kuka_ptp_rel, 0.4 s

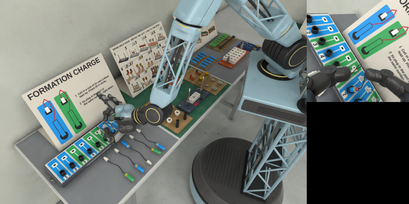R joints -43 45 7 116 56 -47 28, 664 458 167, 82 8 -56, 43 -74 52, 22, tips 0 -24 158, 30 125 157, 0 22 160, -30 124 157. Torso joints 581. Base. Camera 245 956 915, 27 -66 -70, -92 -38 1

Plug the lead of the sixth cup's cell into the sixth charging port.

PTP_REL {A1 4.55, A2 -3.43, A3 -0.94, A4 0.33, A5 -8.93, A6 14.39, A7 -9.21}
GRIP(22.4)
